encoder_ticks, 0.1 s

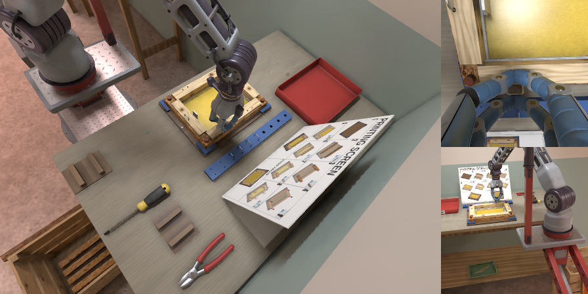R joints -29 35 98 0 47 -61, 799 280 904, 0 0 -100, 0 100 0, 0, tips 18 -3 146, 18 5 147, -18 4 145, -18 -5 145. Torso joints 380. Base. Camera 1036 -15 1505, -27 35 -90, 65 75 10
1719,2449,3162,2049,2583,1353,0,18,-3,146,18,5,147,-18,4,145,-18,-5,145,380,0,0,2048

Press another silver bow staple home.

1718,2449,3164,2049,2581,1354,0,18,28,123,18,-40,108,-18,-38,110,-18,37,110,380,0,0,2048
